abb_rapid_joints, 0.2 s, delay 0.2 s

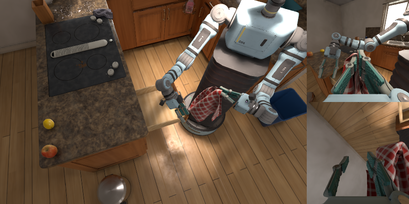R joints 46 15 63 56 -98 -101, 537 -163 1083, 18 69 -71, -93 -12 -36, 50. L joints 32 -5 92 87 -101 124, 393 -43 1232, -17 -98 -7, -98 17 0, 3. Torso joints 503. Camera 923 -159 1970, -39 -20 -90, -45 89 0
T_ROB_R: MoveAbsJ [46.0,14.7,62.6,56.0,-98.2,-101.4], vmax, fine, tool0;
T_ROB_R: g_MoveTo 50.4;
T_ROB_L: MoveAbsJ [32.3,-5.2,91.7,86.9,-100.8,123.6], vmax, fine, tool0;
T_ROB_L: g_MoveTo 3.4;
Set_torso [502.6];

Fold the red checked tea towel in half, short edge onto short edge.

T_ROB_R: MoveAbsJ [47.9,11.2,59.1,56.5,-101.1,-111.1], vmax, fine, tool0;
T_ROB_L: MoveAbsJ [32.3,-5.1,91.7,87.1,-100.8,123.5], vmax, fine, tool0;
T_ROB_L: g_MoveTo 0.0;
